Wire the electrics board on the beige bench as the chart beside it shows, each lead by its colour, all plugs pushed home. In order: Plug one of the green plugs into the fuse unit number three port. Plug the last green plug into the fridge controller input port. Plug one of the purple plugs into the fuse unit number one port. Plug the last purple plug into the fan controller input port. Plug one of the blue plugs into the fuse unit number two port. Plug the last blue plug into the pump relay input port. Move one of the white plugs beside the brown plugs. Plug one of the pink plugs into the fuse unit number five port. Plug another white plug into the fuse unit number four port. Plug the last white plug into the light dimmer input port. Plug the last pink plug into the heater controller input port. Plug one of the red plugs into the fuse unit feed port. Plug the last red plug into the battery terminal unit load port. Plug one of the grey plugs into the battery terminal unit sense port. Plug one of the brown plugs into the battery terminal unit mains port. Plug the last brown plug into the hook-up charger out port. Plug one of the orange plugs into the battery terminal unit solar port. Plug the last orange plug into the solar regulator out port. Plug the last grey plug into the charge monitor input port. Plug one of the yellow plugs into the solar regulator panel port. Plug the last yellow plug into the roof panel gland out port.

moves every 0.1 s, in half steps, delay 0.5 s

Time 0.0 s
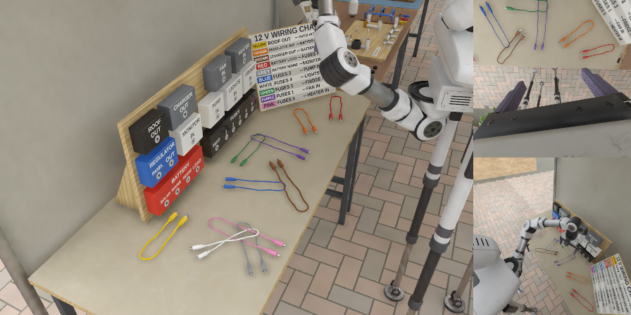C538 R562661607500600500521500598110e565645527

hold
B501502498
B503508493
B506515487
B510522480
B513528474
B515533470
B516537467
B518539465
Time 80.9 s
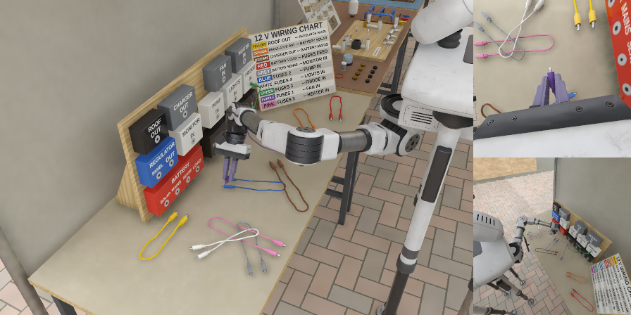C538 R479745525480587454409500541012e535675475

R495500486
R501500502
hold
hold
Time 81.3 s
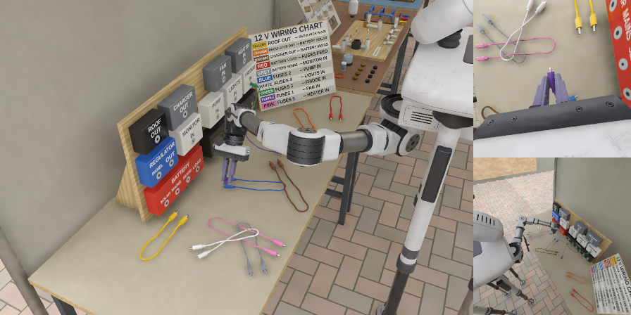C538 R479745523480587454408500540012e536674474

hold
hold
hold
R501504512
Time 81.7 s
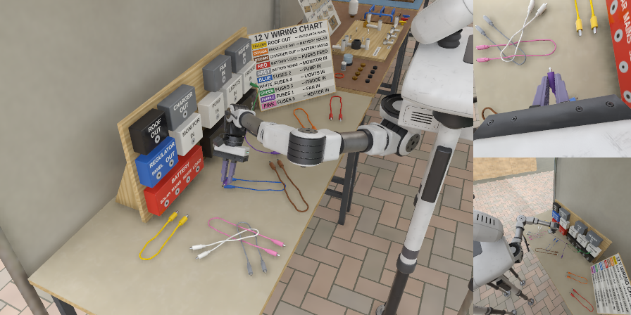C538 R478745522480586454408500540012e536674473

R504508525
R506510538500502500500
R508510547
R510510553
R511512554
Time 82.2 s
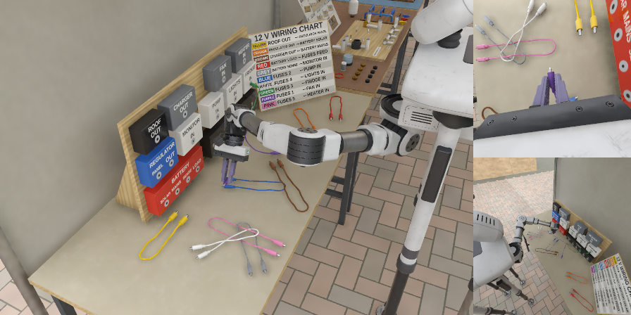C538 R478745522480586454408500540012e535674474

R511514554502502499500
R511514552
R511514552
R511512552500502500500
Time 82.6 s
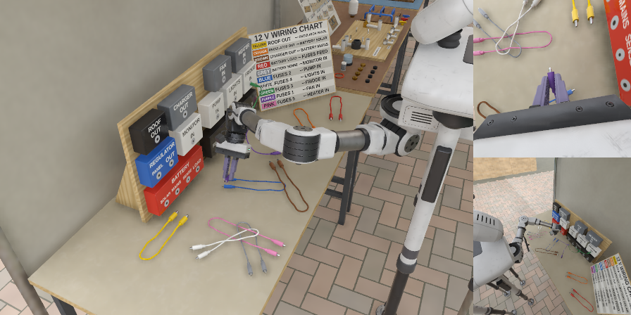C538 R480747529479586454409500541012e533676479

R511512552
R510514550
R510516550500502500500
R507518550
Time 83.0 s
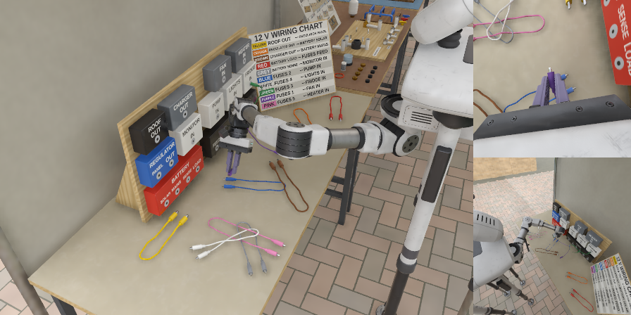C538 R482750541479587455409500541012e529678487

R507520550501504502500
R506520548
R508522547502504499500
R506526545
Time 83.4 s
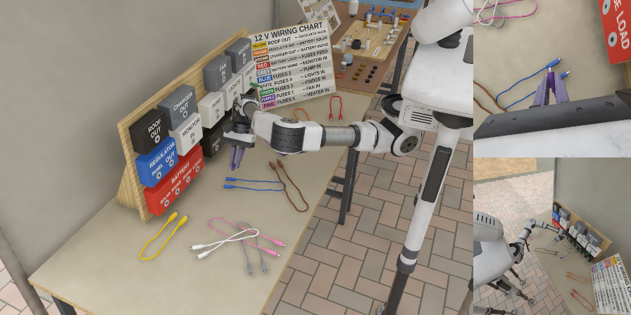C538 R485753553479587455409500542012e525681498

R506534538500502500500e494530535
R504540529
R503536518
R503528508
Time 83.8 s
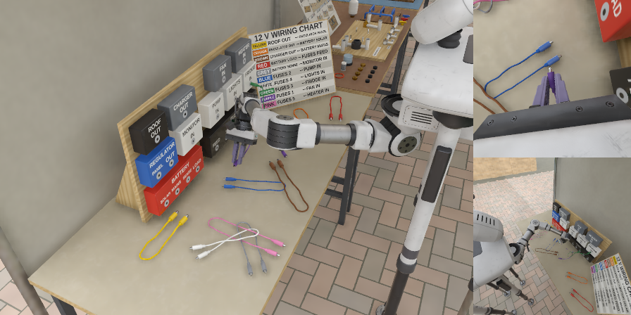C538 R486757563478587455410499544012e524683505

R503516500
hold
hold
hold
